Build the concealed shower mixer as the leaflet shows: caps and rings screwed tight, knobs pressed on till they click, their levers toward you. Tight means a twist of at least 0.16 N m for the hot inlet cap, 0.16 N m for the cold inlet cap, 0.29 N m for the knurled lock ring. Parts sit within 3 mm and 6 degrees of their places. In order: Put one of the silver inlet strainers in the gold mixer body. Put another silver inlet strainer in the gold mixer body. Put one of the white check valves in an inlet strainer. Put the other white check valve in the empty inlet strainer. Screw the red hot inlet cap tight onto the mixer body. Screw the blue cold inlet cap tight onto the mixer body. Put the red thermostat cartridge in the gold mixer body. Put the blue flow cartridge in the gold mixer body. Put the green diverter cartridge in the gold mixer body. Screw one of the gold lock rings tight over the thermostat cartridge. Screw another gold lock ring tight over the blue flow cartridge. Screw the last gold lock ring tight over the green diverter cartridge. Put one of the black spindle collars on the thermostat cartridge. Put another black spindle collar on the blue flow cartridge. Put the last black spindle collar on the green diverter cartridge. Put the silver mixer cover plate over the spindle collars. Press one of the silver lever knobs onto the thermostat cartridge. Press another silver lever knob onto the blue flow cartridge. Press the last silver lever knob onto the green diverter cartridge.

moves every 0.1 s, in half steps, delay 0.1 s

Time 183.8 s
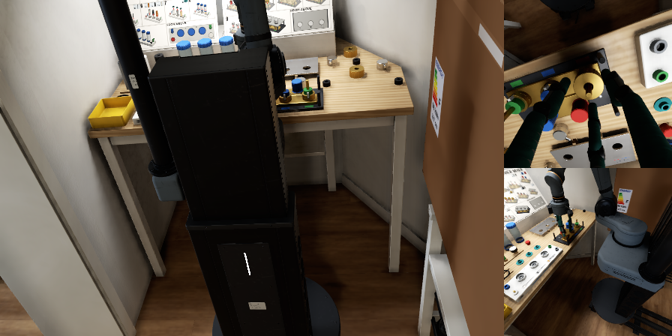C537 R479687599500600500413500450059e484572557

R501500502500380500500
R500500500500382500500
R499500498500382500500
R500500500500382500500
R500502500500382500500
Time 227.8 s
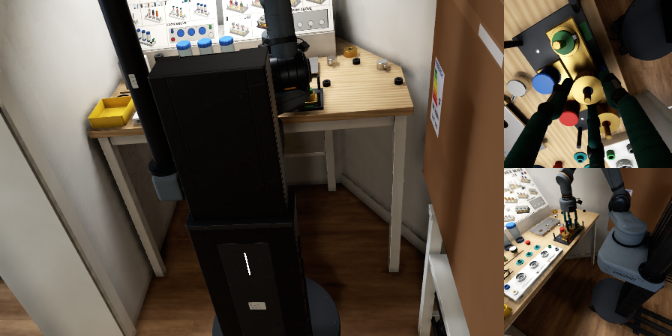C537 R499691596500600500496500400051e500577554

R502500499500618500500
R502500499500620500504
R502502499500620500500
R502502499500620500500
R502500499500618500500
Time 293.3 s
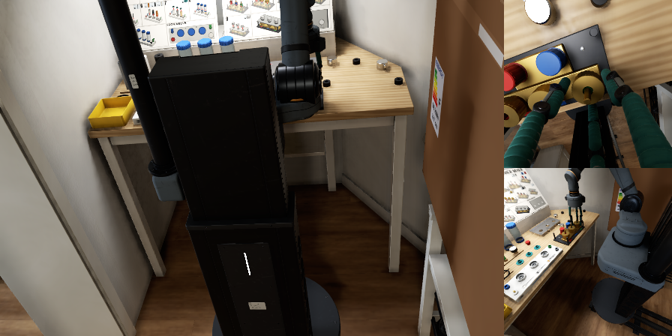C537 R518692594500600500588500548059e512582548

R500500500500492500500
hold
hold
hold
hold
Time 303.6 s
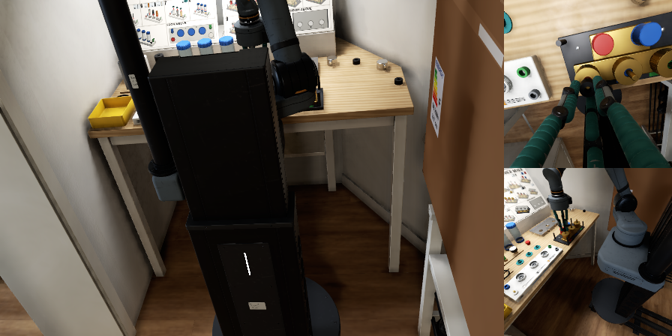C537 R480681599500600500591500541026e494578550

R499504503
R497504502
R497504499
hold
R502502499
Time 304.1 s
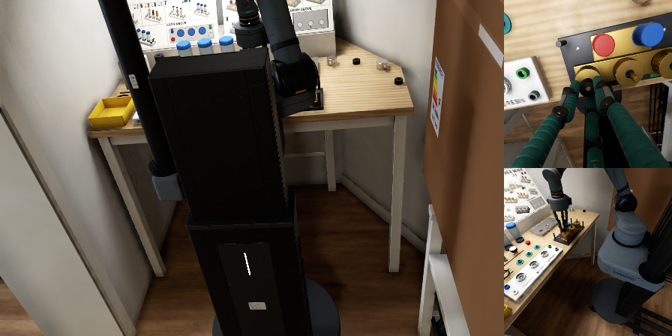C537 R479682599500600500591500541026e493578551

hold
hold
hold
R500502500
R500508500
R499510498
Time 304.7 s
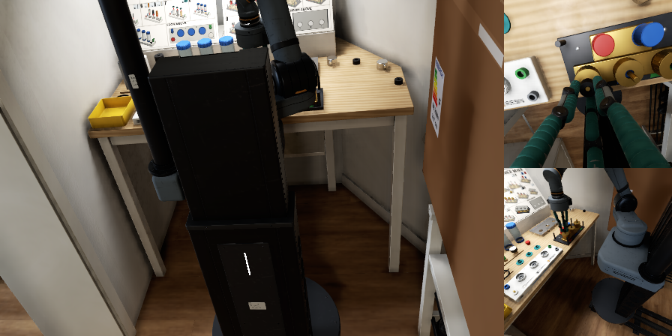C537 R479683599500600500591500541026e493579551

R500510500
R500510500
R500510500
R498510501
R498510501
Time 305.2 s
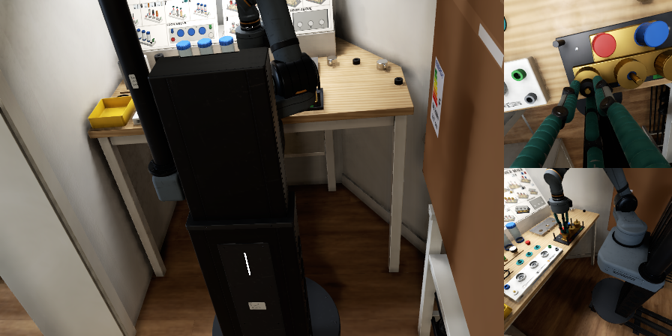C537 R479686599500600500591500541026e493579552

R500508500
hold
R500500500
hold
hold
hold
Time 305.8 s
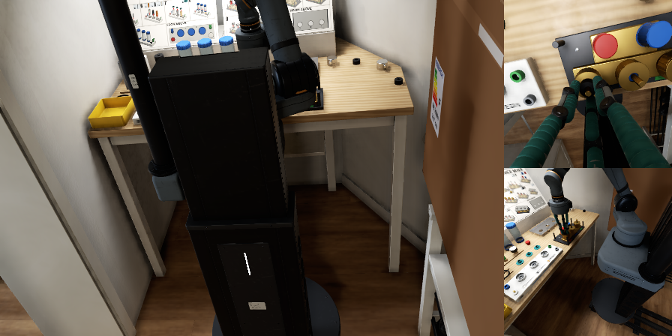C537 R479687599500600500591500541026e493580552

hold
hold
R500500500500500500515
R500500500500500500512
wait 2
R500496500
R500486500
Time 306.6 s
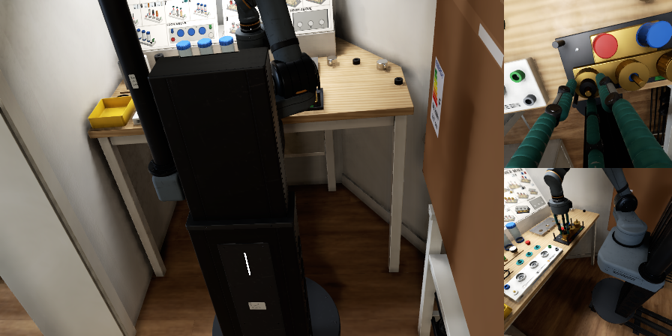C537 R479687599500600500591500541038e493580552

R504474502
R517466511502502499500
R536466522503506498506
R560478537503510498500
R581490550505512497500
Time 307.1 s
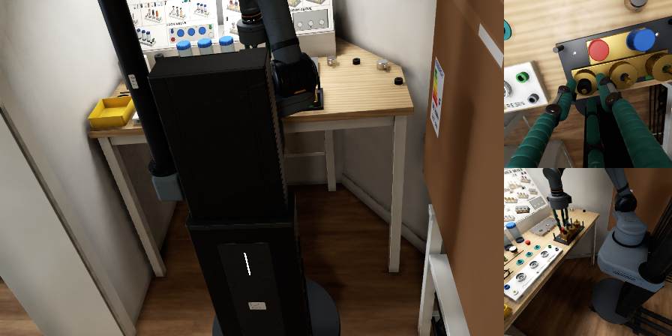C537 R485679602501600502592499538041e496578551

R590498556507514496500
R593500556507514496500
R593502556507514496500
R592504559508514494500
R592502559508514494500
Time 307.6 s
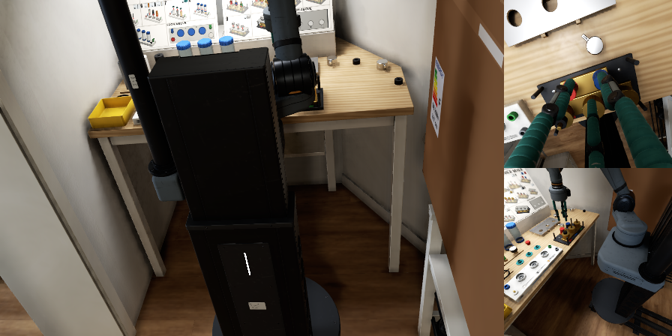C537 R509679617504600506597495526044e505583560

R593500556509514496500
R596500554509514496500
R596500554509514496500
R594500558509514496500
R590500560511514495500
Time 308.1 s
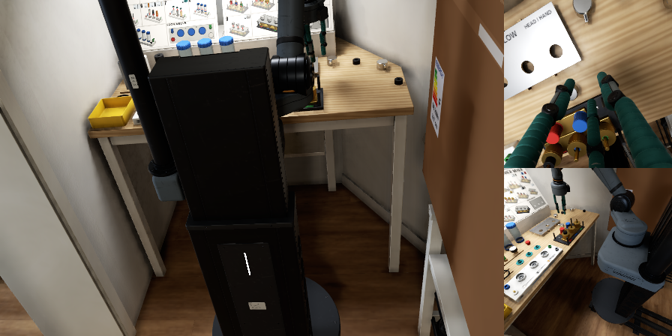C537 R534679633507599512599491512044e516591570

R592500559511514495500
R594500558509514496500
R593498561509514496500
R585504559509514496500
R567518547508510497500
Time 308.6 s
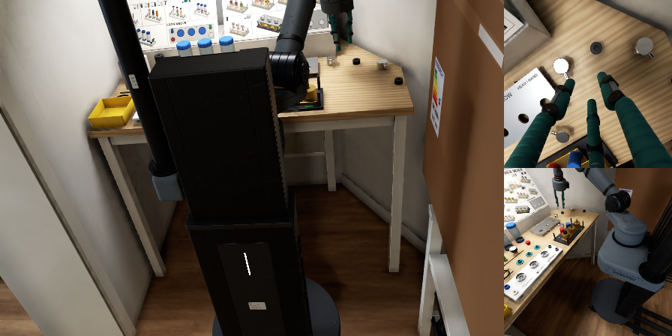C537 R561679650512598518599489497044e526607584

R547534534507506496500
R526550521505504497500
R509554511e510530501
R502544503
R501528502
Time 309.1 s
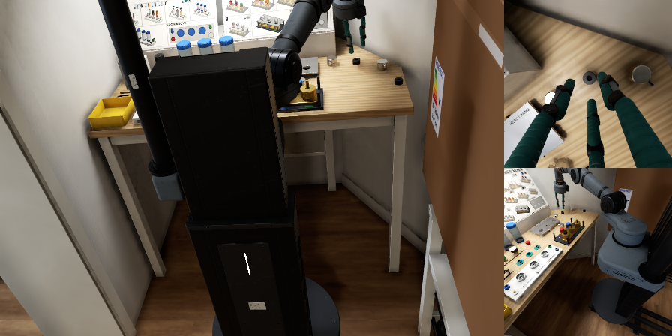C537 R567691654513597521599488493044e529618587

hold
hold
R500500500
hold
hold
